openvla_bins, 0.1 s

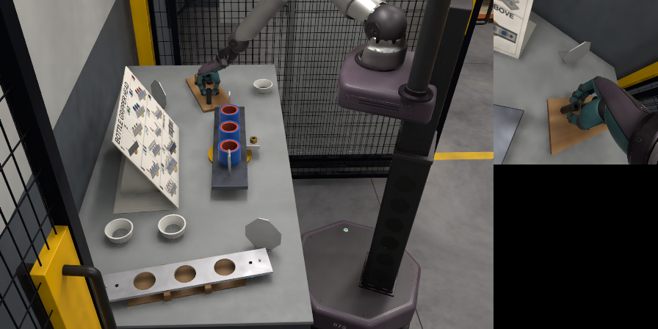R -145 -280 1864, -1 78 63, -97 -15 18, 19, tips 15 28 124, 23 62 125, 6 61 125, -10 40 66, -22 39 60. Base. Camera 1033, 0 -77 -63

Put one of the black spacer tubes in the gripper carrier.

128 128 128 128 128 128 29 128 129 128 128 126 128 128 127 128 128 128 128 128 128 128 128 128 128
